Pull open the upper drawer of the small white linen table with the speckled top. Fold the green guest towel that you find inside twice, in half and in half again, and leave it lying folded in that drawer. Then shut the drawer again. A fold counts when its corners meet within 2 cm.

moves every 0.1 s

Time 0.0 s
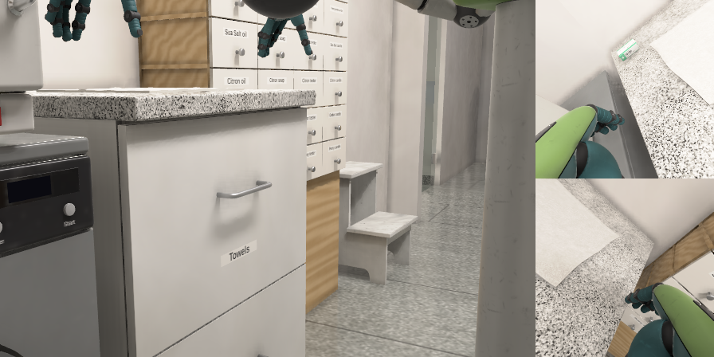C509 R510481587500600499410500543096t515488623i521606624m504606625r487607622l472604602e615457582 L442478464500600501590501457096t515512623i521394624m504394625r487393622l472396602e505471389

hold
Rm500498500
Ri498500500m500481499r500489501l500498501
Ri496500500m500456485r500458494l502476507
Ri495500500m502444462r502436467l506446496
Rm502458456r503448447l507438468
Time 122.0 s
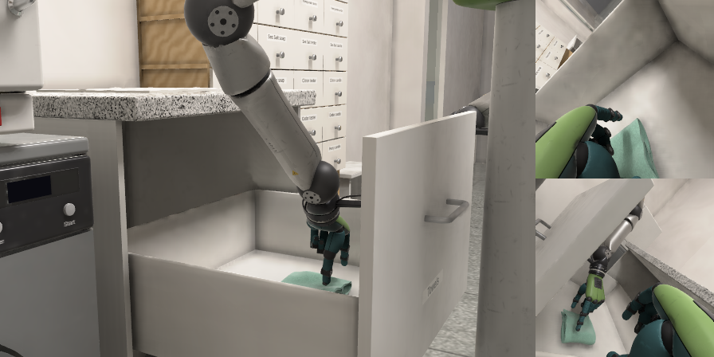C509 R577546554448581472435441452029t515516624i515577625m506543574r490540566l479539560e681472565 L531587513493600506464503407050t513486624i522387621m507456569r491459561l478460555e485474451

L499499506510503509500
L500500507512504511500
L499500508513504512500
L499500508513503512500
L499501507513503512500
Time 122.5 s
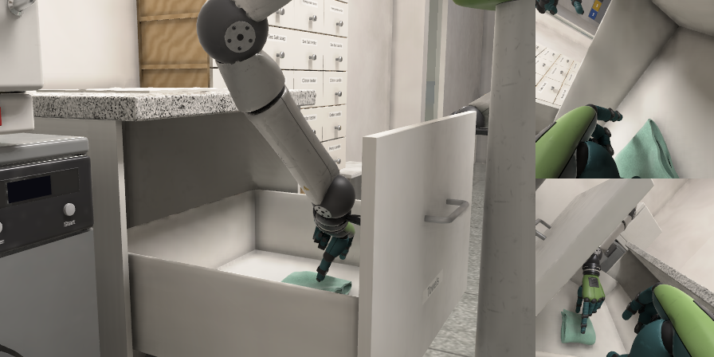C509 R577546554448581472435441452029t515516624i515577625m506543574r490540566l479539560e681472565 L529586518472591530455516412050t513486624i522387621m507456569r491459561l478460555e490480446

L499502507514503512500
L500502507515502511500
L500503506515501510500
L500503506514501510500
L500502505511501509500
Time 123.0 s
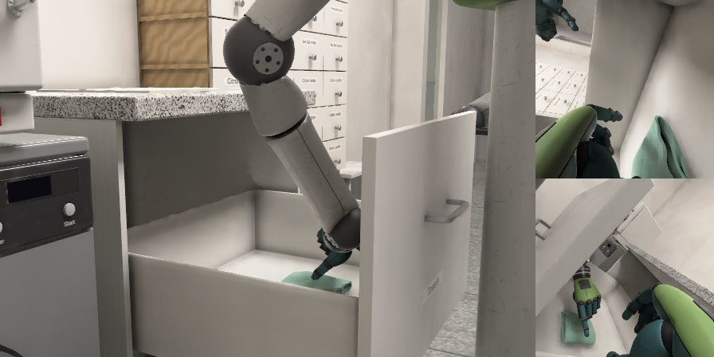C509 R577546554448581472435441452029t515516624i515577625m506543574r490540566l479539560e681472565 L528587522458574552449528419050t513486624i522387621m507456569r491459561l478460555e499488445

L501501504509501506500e511508507
L501501502505501503500
hold
L500501500
hold
R502500501t500503500i500498500 L500498500
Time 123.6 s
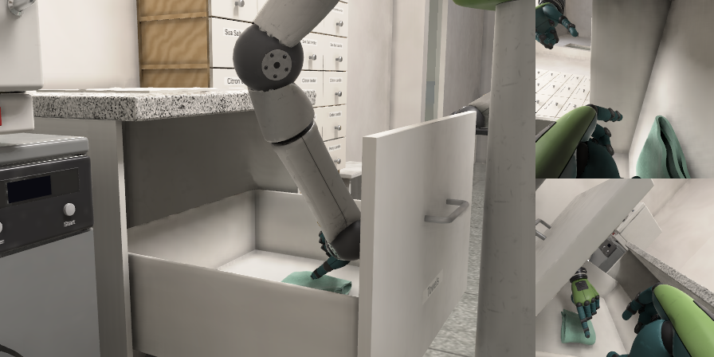C509 R577546554448581472435441452029t515516624i515577625m506543574r490540566l479539560e681472565 L528587523455567558446531422050t513486624i522387621m507456569r491459561l478460555e502490447

R514497503499504502500t500508500i500492500 L498485498500501497500
R527495506497508504500t500512500i500489500 L495471496500501494500
R539494505496511506500t500511500i500489500 L492459494499502492500
R546493504496513507500t500511500i500489500 L491452493499503490500e463465482
R550493499496514506500t500508498i500492498r500500499l500500499 L490450491500502489500e466463481
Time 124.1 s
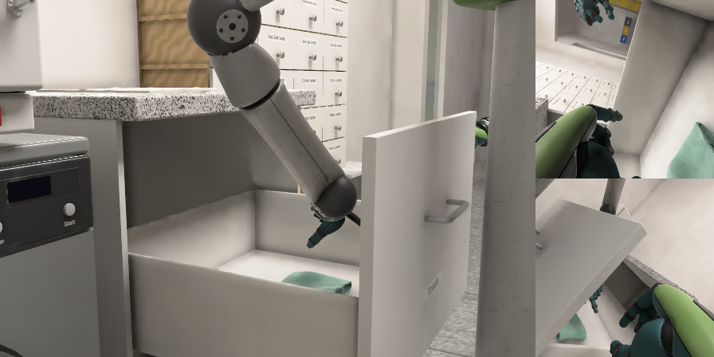C509 R595543557436574478433433468007t515531625i516563625m506543574r490540566l479539560e695467558 L525567520466574559448538423050t513486624i522387621m507456569r491459561l478460555e488478439

R549495494496514506500t499500500i500499500l500501500 L490451489500502489500e471463477
R547495486497514506500t500501500i500499500l500501500 L490451487502501489500e476464474
R546495478498515506500t501513496i502487496m500500499r500500499l500500499 L489450485504500489500e480464472
R540494469498514505500t500501500i500500501m500500501r500500501l500499500 L488452484504500489500e484464471
R532494463498513504500t500505499i500497499m501500500r500500501 L487454483504500489500e488463469
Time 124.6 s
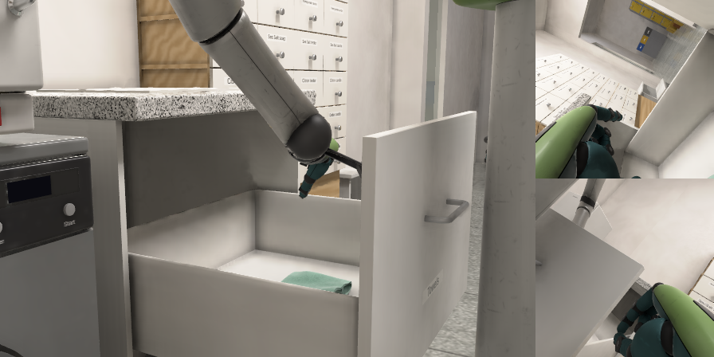C509 R619539546426567493434426489000t516538623i516556624m506543574r490540566l479539559e712456544 L520540513482576563456551426050t513486624i522387621m507456569r491459561l478460555e475458425

R521493456499512504500t501514495i502488495m500500498r500501498l500500498 L487453482504499489500e491463467
R510492452499511503500t500501500i500497499m500501500r500500499l501500500 L487454481504499489500e495462467
R497491452499509503500t501508497i502491497m500500498r500500498l501501498 L486454481504499490500
R485490455499506502500t500492503i499507503m500500502r500500502l500500502 L486455481504499492500
R475489461499504502500t500493502 L486455481505498493500
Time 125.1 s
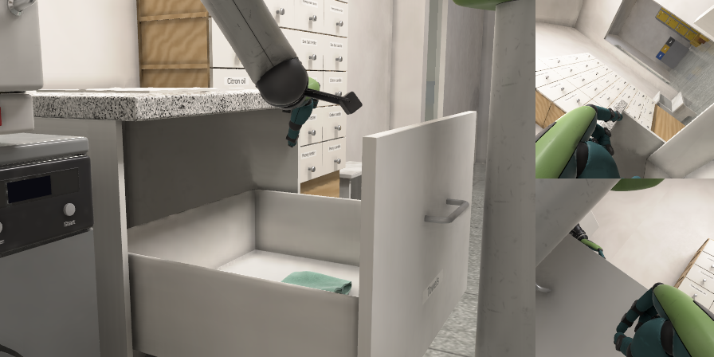C509 R619534522423563505437423502000t515539623i517555624m506543573r490540565l479539559e719454528 L514514502494573568468563429050t513486624i522387621m507456569r491459561l478460555e474437405

R469490467499503502500 L486457481505498494500
R469493476 L487463483504499495500
R470495484 L489468485504499495500
R475498492 L492475488503499496500
R482500497499500501500 L495483492502499498500
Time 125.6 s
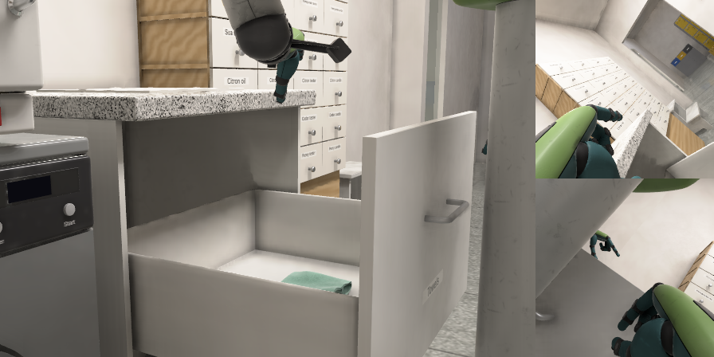C509 R603531512422562506438422504002t515534624i516559626m506544575r490541566l478539560e716462517 L508496494498569572475570433050t513486624i522387621m507456569r491459561l478460555e481421389

R490501499 L496491496
R497501500500500500500
L500500500500500499500
hold
hold
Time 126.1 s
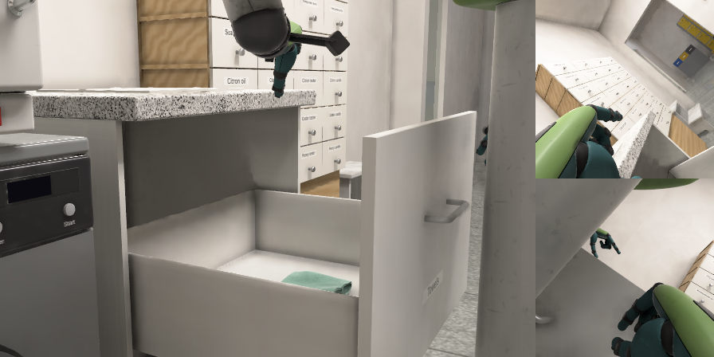C509 R602532512422562506438421504002t515534624i516559626m506544575r490541566l478539560e715464517 L508495493498568573476571433050t513486624i522387621m507456569r491459561l478460555e483419387

R494500504
R486500508
R480500511
R475500514
R470500518
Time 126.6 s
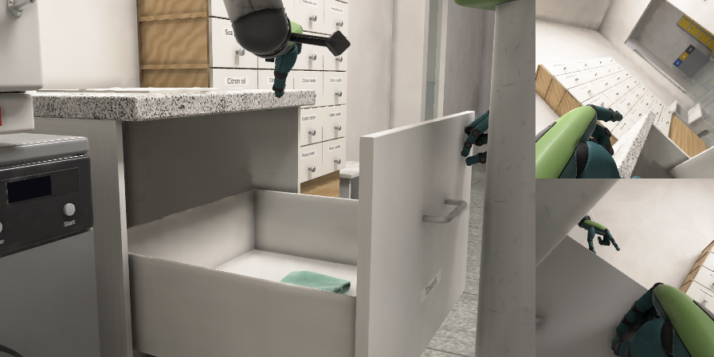C509 R594532516422562506438421504000t515534624i517552623m506543574r490540566l478539560e712469518 L508495493498568573476571433050t513486624i522387621m507456569r491459561l478460555e482419387

R462500523i498509502
R459500525i498511503
R459500525i498512503
R459500525i497514504
R459500525i497515504
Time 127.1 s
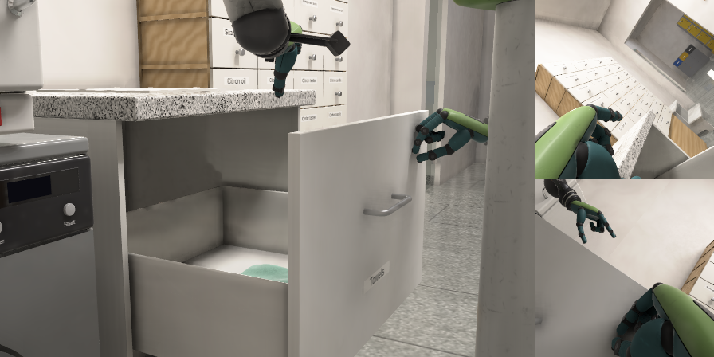C509 R572532528422562506438421504000t515534624i517552623m506544574r490540566l478539560e700481523 L508495493498569573476570433050t513486624i522387621m507456569r491459561l478460555e482419387

R459500525i497517504
R459500525i497518504
R459500525i496519504
R459499525i496520504
R459499525i496520504
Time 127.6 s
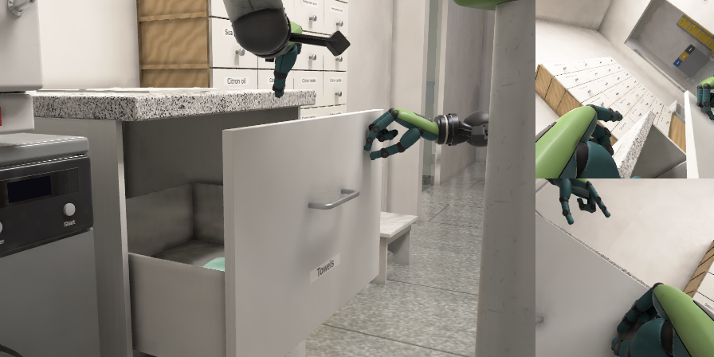C509 R551532540422562505438422504000t515534624i516554624m506544575r490541566l478539560e684491532 L508495493498569573476570433050t513486624i522387621m507456569r491459561l478460555e482419387

R459499526i496521504
R458499526i496522504
R458498525i496522503
R460498524i496522503
R463497522i496522503
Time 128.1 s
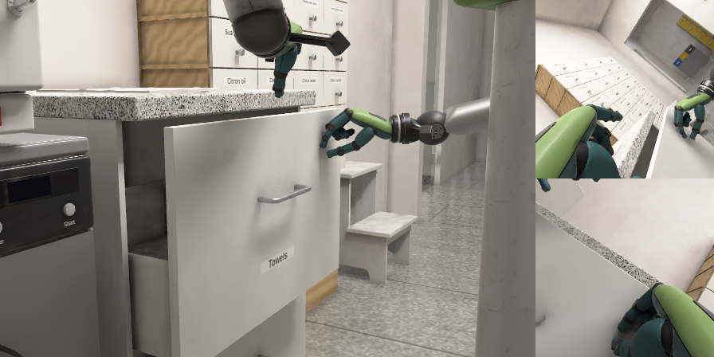C509 R531532552422562505438422504002t515534624i516558625m506544575r490541566l478539560e665496542 L508495493498569573476570433050t513486624i522387621m507456569r491459561l478460555e482419387

R467497520i496522503
R470497518i496522503
R474497515i496522503
R478497513
R482497511
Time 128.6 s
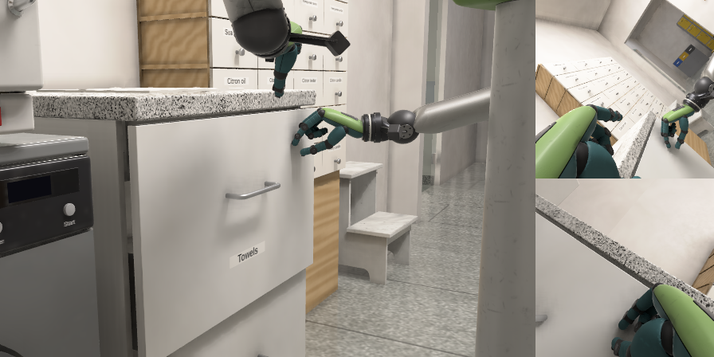C509 R518532559422562505438422504004t515534624i515562626m506544575r490541566l478539560e651496548 L508495493498569573476570433050t513486624i522387621m507456569r491459561l478460555e482419387

R486496508
R491497505i497518501
Ri497517501
Ri497516501
hold
Ri497515501
R497498502
R496498503i497514501
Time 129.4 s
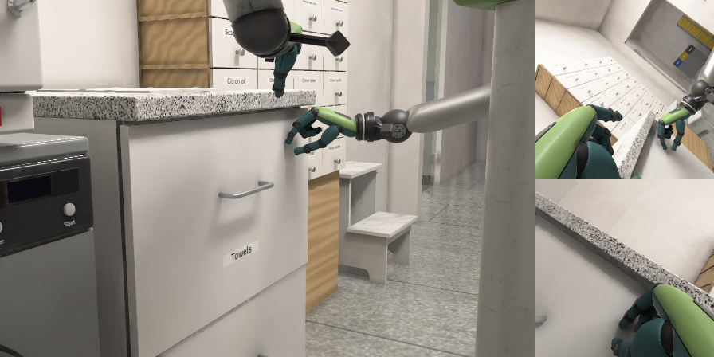C509 R515532561422562506438422504004t515534624i515562626m506544575r490541566l478539560e648496549 L508495493498569573476571433050t513486624i522387621m507456569r491459561l478460555e482419387

R496498503i497514502
R496499503i497514502
R496499504
R495499504i497514502
Ri498513502
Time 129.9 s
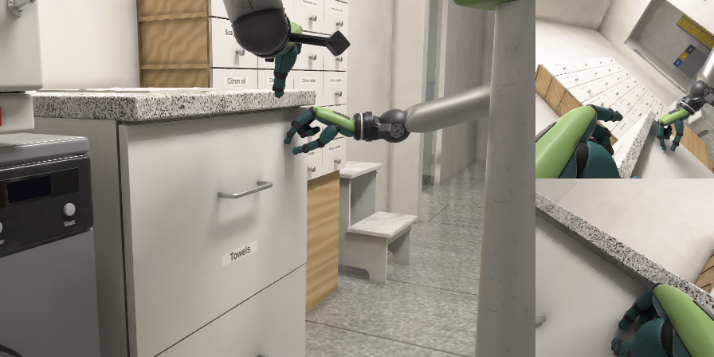C509 R515532561422562505438421504004t515534624i515561626m506544575r490541566l478539560e647495549 L508495493498568573476571433050t513486624i522387621m507456569r491459561l478460555e482419387

R496499503
R496499504
R495499504500501500500i497512502
R495500504
R495500504
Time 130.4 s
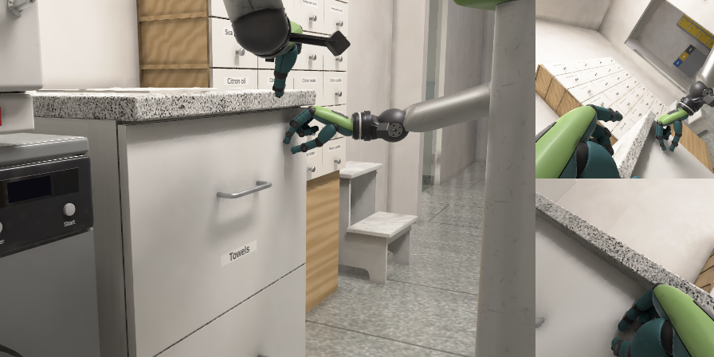C509 R514531561422562506438421504002t515534624i516559625m506544575r490541566l478539560e646495549 L508495493498568573476571433050t513486624i522387621m507456569r491459561l478460555e482419387

R500501500500500500500
R500501501
Ri497514502
Ri498512501
hold
hold
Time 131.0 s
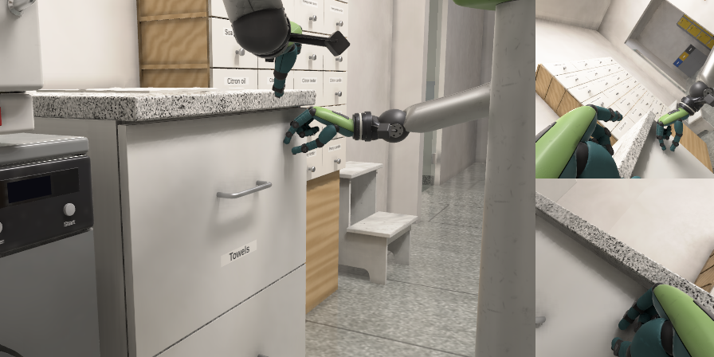C509 R514532561422562505438422504004t515534624i515561625m506544575r490541566l478539560e646495549 L508495493498568573476571433050t513486624i522387621m507456569r491459561l478460555e482419387

R510490501t499497500i497515502
R522481500t500492500i497521501
R528479498t499487500i498522498
R527479498t500485500i501507498
R523482498i502498499
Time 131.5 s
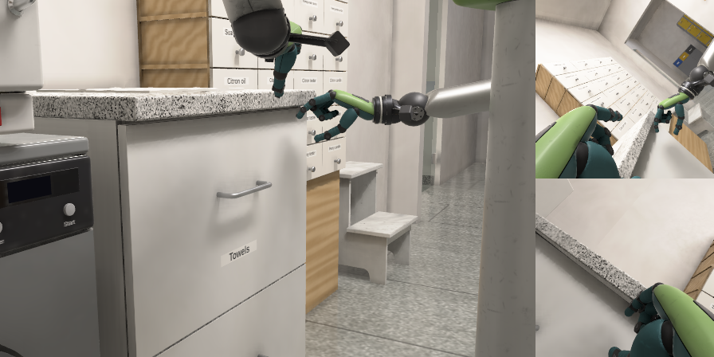C509 R526522561422562506438421504029t515520624i514584625m506544575r490541566l478539560e659493550 L508495493498568573476571433050t513486624i522387621m507456569r491459561l478460555e482419387

R518487498500500500500i502493500
R509493499
hold
hold
hold
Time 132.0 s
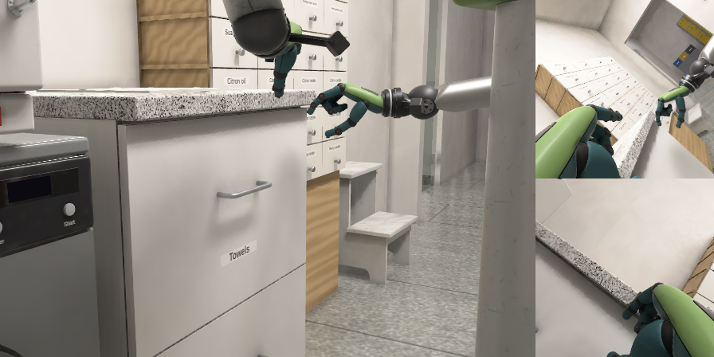C509 R530519561422562506438422504030t515516624i515578625m506544575r490541566l478539560e665492550 L508495493498569573476571433050t513486624i522387621m507456569r491459561l478460555e482419387

hold
hold
hold
hold
hold
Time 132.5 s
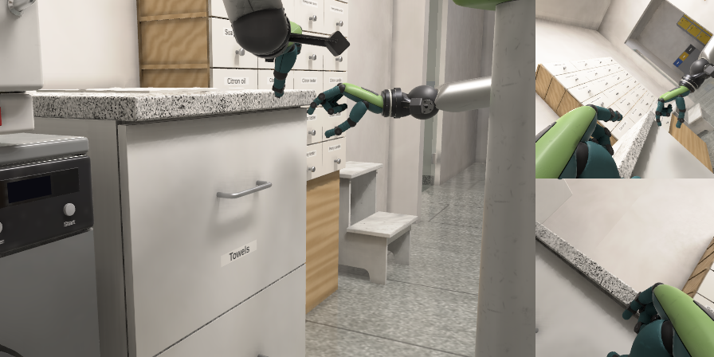C509 R530519561422562506438421504030t515516624i515578625m506544575r490541566l478539560e664492550 L508495493498569573476571433050t513486624i522387621m507456569r491459561l478460555e482419387

done
